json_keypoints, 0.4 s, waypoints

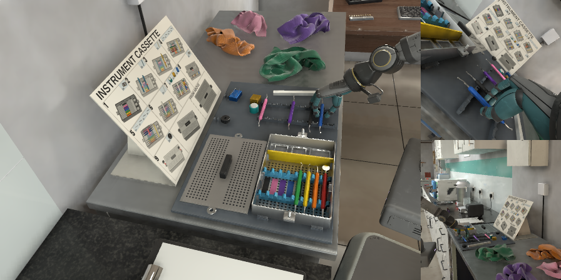R 402 10 29, 13 4 -99, 95 29 13, 13, tips 13 26 105, 18 52 105, 3 52 105. Base. Camera 189 779 642, 48 -57 -67, -82 -56 -11
{"arm": {"points": [386.5, 5.6, 148.2, 386.1, 5.6, 27.1, 417.5, 15.3, 31.5], "thumb": [12.5, 26.3, 104.7], "index": [17.6, 52.1, 105.5], "middle": [3.1, 51.8, 105.0]}, "base": [0.0, 0.0, 0.000]}

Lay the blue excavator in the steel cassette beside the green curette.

{"arm": {"points": [386.8, 5.9, 148.0, 392.7, 7.7, 27.7, 411.6, 13.6, 30.4], "thumb": [12.5, 32.3, 104.7], "index": [17.6, 46.1, 105.5], "middle": [3.2, 46.8, 105.0]}, "base": [0.1, 0.0, 0.000]}
